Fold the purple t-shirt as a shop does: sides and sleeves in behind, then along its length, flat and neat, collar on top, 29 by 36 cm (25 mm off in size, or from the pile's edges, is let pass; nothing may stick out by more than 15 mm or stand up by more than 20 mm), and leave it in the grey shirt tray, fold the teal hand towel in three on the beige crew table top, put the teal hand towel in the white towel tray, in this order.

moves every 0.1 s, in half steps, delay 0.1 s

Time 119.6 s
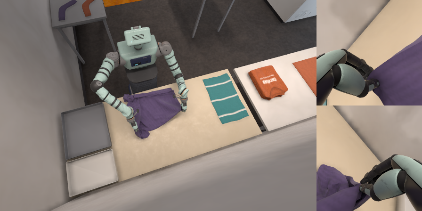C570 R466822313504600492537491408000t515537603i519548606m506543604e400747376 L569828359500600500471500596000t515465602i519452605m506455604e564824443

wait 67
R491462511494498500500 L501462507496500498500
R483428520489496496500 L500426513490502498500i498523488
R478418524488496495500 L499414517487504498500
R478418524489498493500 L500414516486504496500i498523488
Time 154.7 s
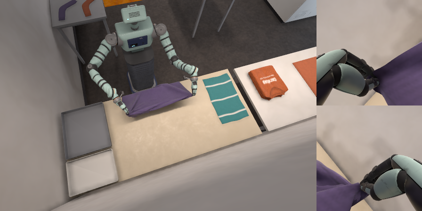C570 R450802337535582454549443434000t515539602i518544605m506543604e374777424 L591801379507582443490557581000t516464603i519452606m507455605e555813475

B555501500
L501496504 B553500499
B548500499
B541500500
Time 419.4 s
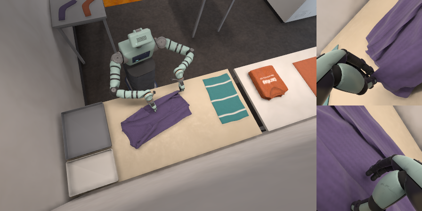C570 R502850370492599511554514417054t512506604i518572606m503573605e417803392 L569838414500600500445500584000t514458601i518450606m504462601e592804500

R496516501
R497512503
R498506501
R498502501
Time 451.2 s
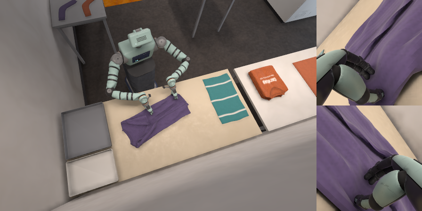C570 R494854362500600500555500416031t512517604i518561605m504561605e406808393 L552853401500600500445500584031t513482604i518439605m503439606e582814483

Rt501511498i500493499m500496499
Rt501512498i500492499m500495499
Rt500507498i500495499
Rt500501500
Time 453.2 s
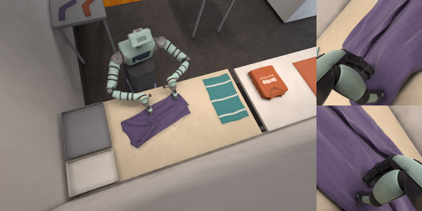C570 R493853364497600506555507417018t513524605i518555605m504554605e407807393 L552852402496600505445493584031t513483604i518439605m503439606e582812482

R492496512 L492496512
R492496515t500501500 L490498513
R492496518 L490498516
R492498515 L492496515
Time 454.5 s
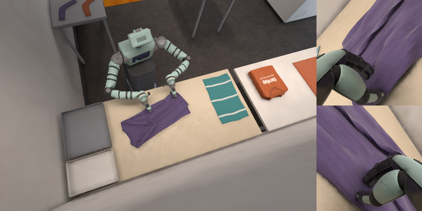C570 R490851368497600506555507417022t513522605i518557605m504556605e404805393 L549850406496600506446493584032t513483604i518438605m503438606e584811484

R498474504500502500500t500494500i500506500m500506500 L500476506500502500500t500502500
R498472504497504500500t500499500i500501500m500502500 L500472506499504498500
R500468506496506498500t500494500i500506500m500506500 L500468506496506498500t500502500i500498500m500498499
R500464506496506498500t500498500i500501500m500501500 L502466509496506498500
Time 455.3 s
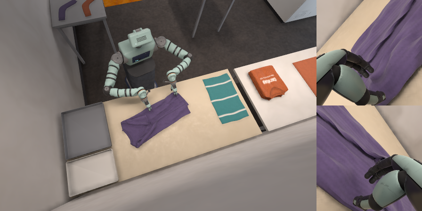C570 R490837369499600502549502413039t513513605i518565605m504565605e404797393 L551836409499600502451498587041t512488604i518434605m503433605e587803487

R500448506496506498500t500495500i500504500m500504500 L509452513496506498500t500504500i500497500m500497500
R500448506496506498500i500503500m500503500 L508450512
R500466506t500497500 L507466508499502498500
L501486504500502500500i500499500
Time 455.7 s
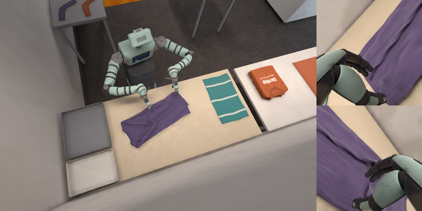C570 R490828369500600500546500411047t512509605i518569605m504569605e405792392 L553828411500600500454500589047t512491604i518431605m503431605e588798489

hold
hold
hold
B499504495
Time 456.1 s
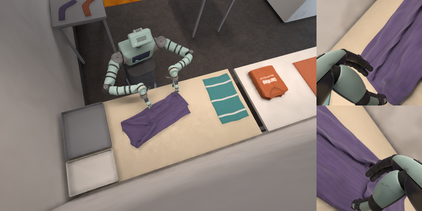C570 R490827369500600500546500411048t512509605i518569605m504569605e405792392 L553827411500600500455500589048t512491604i518431605m503431605e588798489

B498510487
B498518477
L504498505 B497526467
B496533457
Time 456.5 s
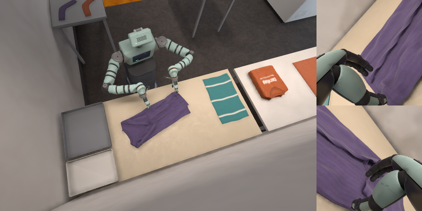C570 R486828372500600500540500408048t512509605i518569605m504569605e403792400 L551827408500600500461500592048t512491604i518431605m503431605e592798485

B495540449
B495546442
B495550436
B495555430
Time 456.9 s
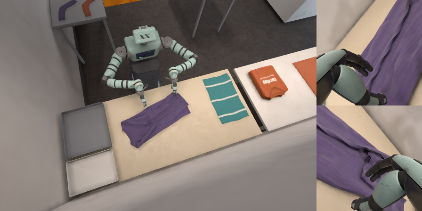C570 R478827378500600500525500403048t512509605i518569605m504569605e399792422 L548827404500600500475500597048t512491604i518431605m503431605e601798471

B495558426
B495560424
B495561423
R501496502 B494560423
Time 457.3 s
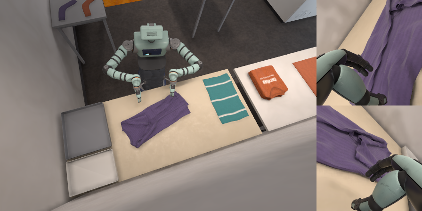C570 R467827391500600500499500400048t512509605i518569605m504569605e402792451 L541827398500600500501500600048t512491604i518431605m503431605e609798451

B494559424
B495557427
B495554431
B495550437
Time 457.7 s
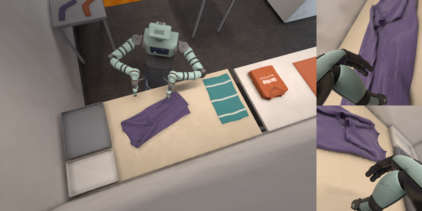C570 R460827403500600500479500402048t512509605i518569605m504569605e410792477 L535827395500600500521500598048t512491604i518431605m503431605e612798431

B496545444
B496538452
B496531459
B497524469
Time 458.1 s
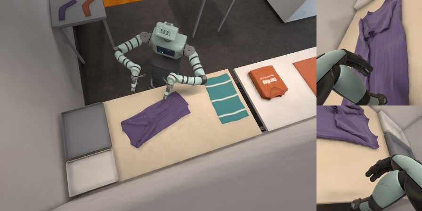C570 R457827414499600500462500407048t512509605i518569605m504569605e419792494 L529828393500600500538500592048t512491604i518431605m503431605e611798417

B498517479
B499509489
hold
hold
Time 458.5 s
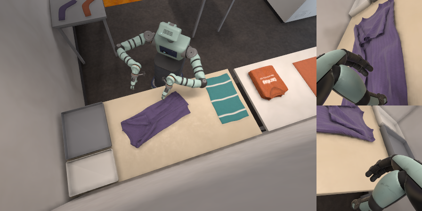C570 R457827417500600500458500409048t512509605i518569605m504569605e422792498 L527828393500600500542500591048t512491604i518431605m503431605e611798413

hold
hold
hold
B499501500
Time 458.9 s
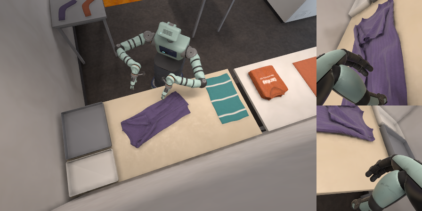C570 R456827417500600500458500409048t512509605i518569605m504569605e422792498 L527827393500600500542500591048t512491604i518431605m503431605e611798413

B492505500
B481512499
B472518499
B472518500
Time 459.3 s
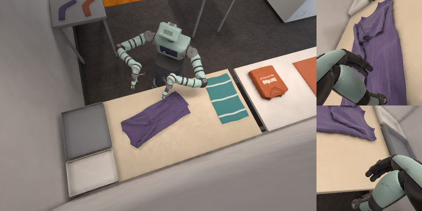C570 R460828420500600500458500409048t512509605i518569605m504570605e429792503 L531828396500600501542499591048t512491604i518431605m503431605e619798418

B481512500
hold
hold
hold
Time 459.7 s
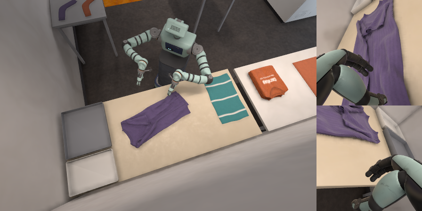C570 R468828425500600500458500409048t512509605i518569605m504570605e434793506 L539828401500600501542500591048t512491604i518431605m503431605e622799421

hold
hold
hold
hold
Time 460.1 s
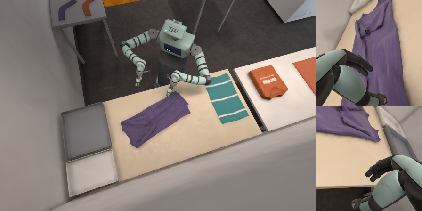C570 R469827425499600500458499409048t512509605i518569605m504570605e434792506 L540827401500600500542500591048t512491604i518431605m503431605e623798421

hold
hold
hold
R542494493 L524496482500504500500
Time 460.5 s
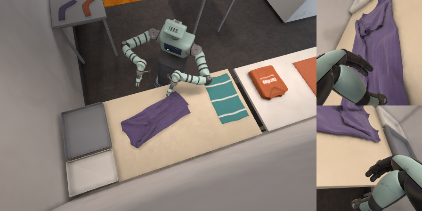C570 R468828424500600500458500409048t512509605i518569605m504570605e434792506 L539828401500600500542500591048t512491604i518431605m503431605e623798421

R579496482500502500500 L546496461500510500500
R590498476 L553500452500512500500
R587498476500502500500 L551500451500512500500
R582498479500502500500 L548498454498512501500
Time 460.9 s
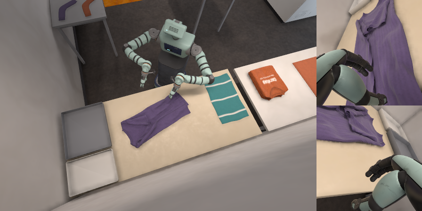C570 R486828420500600500457500410048t512509605i518569605m504570605e443791493 L549828391500600501550499587048t512491604i518431605m503431605e633800424

R579498482i500501500m500501500 L544498459498512501500i500499500m500499500
R578498483497502500500 L544498462500510500500
R576498485499504498500 L544500462499510498500
R572500486 L541500465499512498500
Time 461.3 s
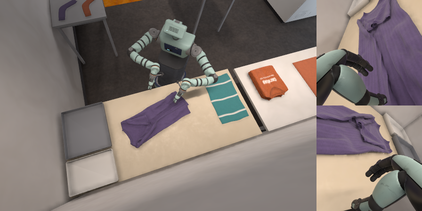C570 R502828416500600500455500411049t512509605i518570605m504570605e455789482 L558828382500600500556500583049t512491604i518430605m503430605e641800428

R571500487500502500500 L539500469500512500500
R566500488 L538500470500510500500
R565500489497502500500t500499500 L536498472498510501500
R562500492497502500500 L535500476500512500500
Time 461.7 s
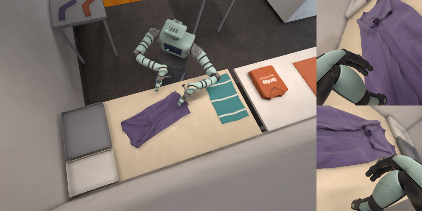C570 R518829412499600501454500411049t512509605i518570605m504570605e468787475 L567829375500600501564500577049t512491604i518430605m503430605e645801430

R560500496499502498500 L533500480499512498500
R557502496 L530500482497510500500
R550502497500502500500e547512484 L527502485500510500500
R530500501e531534490 L516500491
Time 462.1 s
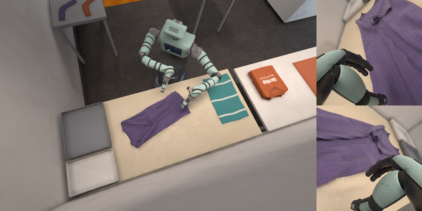C570 R531830410500600500452500412049t512508605i518570605m504570605e480787471 L575830369500600500570500571049t512491604i518430605m503430605e647802431

R510498502e512556495
Re509564498
R507498505e516548497 L504498502499502498500t500501500
R528500502497502500500e530514495 L517498496500508500500
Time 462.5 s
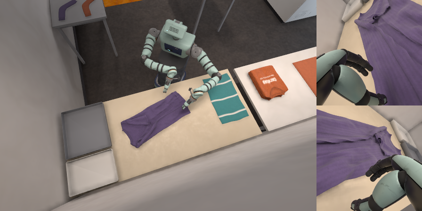C570 R534830410500600501452501412049t512508605i518570605m504570605e483798470 L576830368500600500572500570049t512491604i518430605m503430605e648802432

R545502504 L523500493500510500500
R546502505500502500500 L525502495498510501500
R542504506500502500500 L523504499498510501500
R539506509 L521504500500510500500
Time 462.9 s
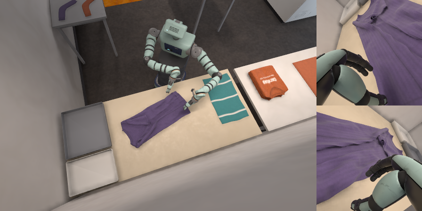C570 R545831411500600500450500413049t512508605i518570605m504570605e491797468 L582831367499600500577501563050t512492604i518430605m503430605e650802433

R538508510500502500500 L518506500499508498500
R538510510500504500500 L520510502499506498500
R536514508 L520514502500506500500
R533516508499502498500 L518518503500508500500
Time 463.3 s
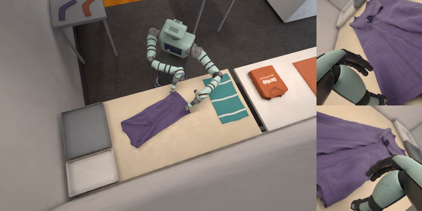C570 R552834412499600500448500414049t512508605i518570605m504570605e499797468 L586834366500600500580501559050t512492604i518430605m503430605e652803435

R532518510499502498500 L517518504500508500500
R529520509500502500500e530498501 L515520505502508499500
R528522511500504500500e528486499 L515522505502506499500
R525520510e527490501 L515522505500506500500
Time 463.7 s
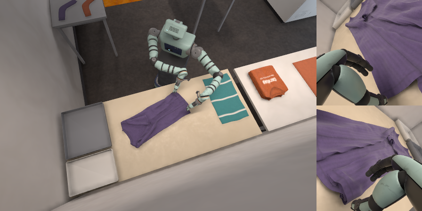C570 R559839413500600500447500415049t512508605i518570605m504570605e506796468 L590839367500600500584500554050t512492604i518430605m503430605e653806436

R519516510499502498500 L511516507500506500500
L504504505
R501500504
hold
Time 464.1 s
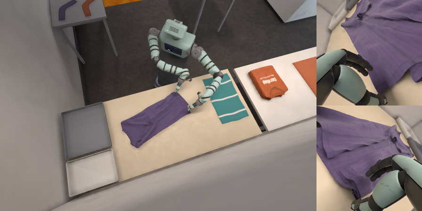C570 R563842414500600500446500416049t512508605i518570605m504570605e508796468 L592843367500600500586500552050t512492604i518430605m503430605e654807437

hold
hold
hold
R497496505
hold
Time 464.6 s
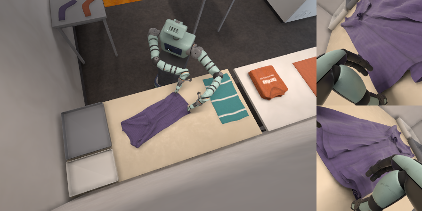C570 R563843414500600500446500416049t512508605i518570605m504570605e508797468 L592843367500600501586500552050t512492604i518430605m503430605e654807437

hold
hold
R496510501e503498500 L496510501
R492524499498500501500e500494500 L493526498499500498500
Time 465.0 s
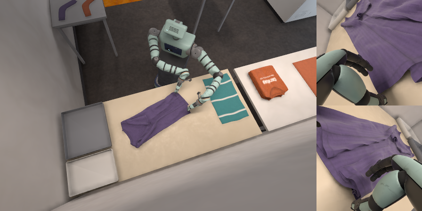C570 R562844414500600500446500416049t512508605i518570605m504570605e508796468 L592844367500600501586500552050t512492604i518430605m503430605e654808437

R489526499e499492498 L492528497500500497500
R489524499e497494500 L492524497
R492520499e503496500 L493520498500500497500
R494518500498500501500e506500500 L496518501
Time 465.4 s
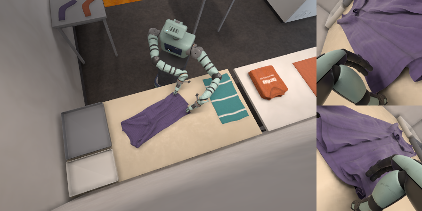C570 R560850413499600499446499416049t512508605i518570605m504570605e507794468 L590850366502600501586498552050t512492604i518430605m503430605e651811436

R496514501e506502500 L498514501502500499500
R497512503e504500502 L498512501502500499500
R497508503 L498508501
R497506503 L498506501
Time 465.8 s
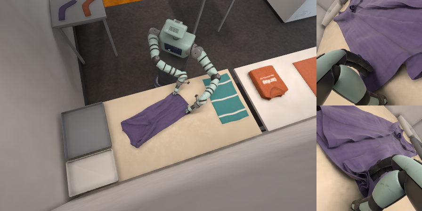C570 R560854413499600499446498416050t512508605i518570605m504570605e508794468 L590854365502600502586497552050t512492604i518430605m503430605e650813436

R500504503m500501500 L500504503
R500504503 L500502503m500499500
Ri500501500 Li500499500
hold
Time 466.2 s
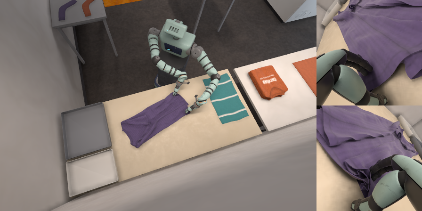C570 R560854413499600498446498416050t512508605i518571605m503571605e508794468 L590855365502600502586497552050t512492604i518430605m503430605e650813436

Rt500502500i500498501m500498501 Lt500498500i500502500m500502500
Rt501507499i500495500m500498500 Lt501493500i500504500
Rt500501500i500498500 Lt500498500i500502500
Rt500508500i500494500m500497500 Lt501492500i500506500m500503500
Rt500501500i500497500 Lt500499500i500503500
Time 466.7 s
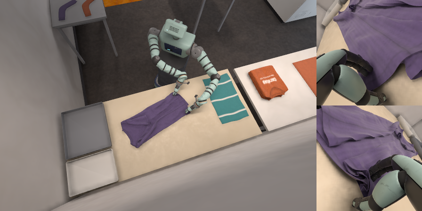C570 R560854413498600498446497416045t513511604i518569605m503569605e508794468 L590855365502600502586497552044t513488604i518431605m503431605e650813436

R500502503t500503500m500499501 L500500503t500497500m500501500
Rt501510498i500492499m500496500 Lt500490498i500507499m500504499
Rt500501500i500496500 L498502501t500499500i500503500m500504500
R498504504t500509499i500493500m500496500 Lt501490498i500508499m500504500
